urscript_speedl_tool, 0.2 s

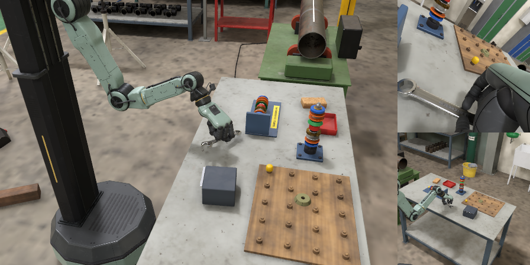R 73 858 1204, 4 100 -3, 71 -4 -71, 5, tips 22 38 129, 24 70 131, 8 54 76, -13 51 68. Base. Camera 894, -1 56 83, 100 2 0

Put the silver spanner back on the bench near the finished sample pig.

speedl(in_tool([0.020, -0.018, 0.000, 0.02, 0.03, -0.71]), a=5)
rq_move(255)
set_thumb([0.000, 0.000, 0.000])
set_index([0.000, 0.000, 0.000])
set_middle([0.000, 0.000, 0.000])
set_ring([0.000, 0.000, 0.000])
set_base([0.000, 0.000, 0.00])
